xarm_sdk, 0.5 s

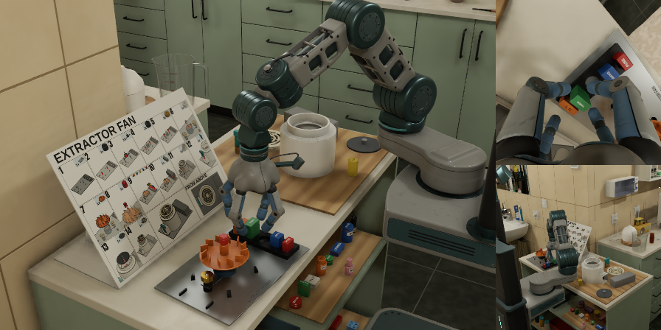R 403 320 52, 1 2 -100, 7 100 2, 50, tips 0 -30 157, 33 0 158, 0 39 158, -62 0 157. Base. Camera -175 1287 797, 46 -75 -47, -86 -51 -1
arm.set_servo_cartesian([403.2, 320.2, 51.6, 178.8, 0.6, 175.9])
arm.set_gripper_position(266)
arm.move_thumb(0.0, -30.2, 157.3)
arm.move_index(33.1, 0.0, 157.6)
arm.move_middle(0.0, 39.0, 157.7)
arm.move_ring(-61.9, 0.0, 157.3)
base.move(0.0, 0.0, 0.0)

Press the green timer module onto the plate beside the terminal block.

arm.set_servo_cartesian([403.1, 321.8, 65.8, 179.0, 0.4, 175.9])
arm.set_gripper_position(264)
arm.move_index(33.3, 0.0, 157.7)
arm.move_middle(0.0, 38.6, 157.7)
arm.move_ring(-61.7, 0.0, 157.5)
